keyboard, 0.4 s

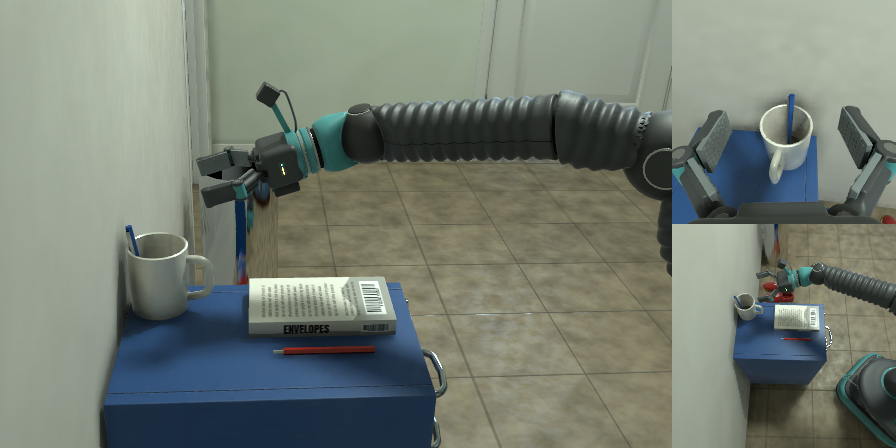R -168 421 997, -95 26 -20, -21 0 98, 96. Camera 610, 1 43 90, 100 -3 0

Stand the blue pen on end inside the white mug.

> d24 r22 w6
